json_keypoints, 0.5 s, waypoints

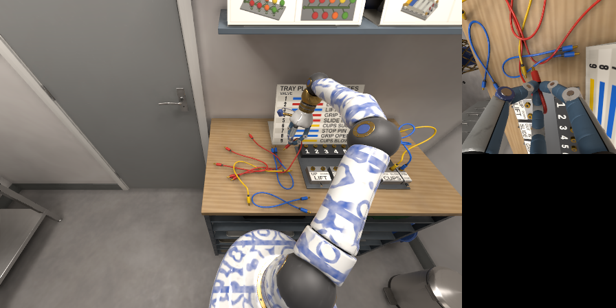R 586 -116 145, -17 16 -97, 74 -63 -23, 5, tips 0 -9 148, 7 5 147, -12 4 148. Base. Head 0 50. Camera 17 151 733, 64 0 -77, 0 -100 0
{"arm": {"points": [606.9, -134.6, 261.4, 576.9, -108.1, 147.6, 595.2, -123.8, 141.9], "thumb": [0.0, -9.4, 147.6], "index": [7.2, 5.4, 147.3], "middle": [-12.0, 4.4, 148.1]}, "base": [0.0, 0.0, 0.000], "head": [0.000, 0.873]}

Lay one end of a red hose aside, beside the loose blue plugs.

{"arm": {"points": [606.3, -141.8, 265.8, 568.1, -133.5, 151.9, 586.9, -138.3, 147.0], "thumb": [0.0, -7.8, 147.1], "index": [-2.4, 1.8, 141.9], "middle": [-4.6, 3.2, 145.4]}}
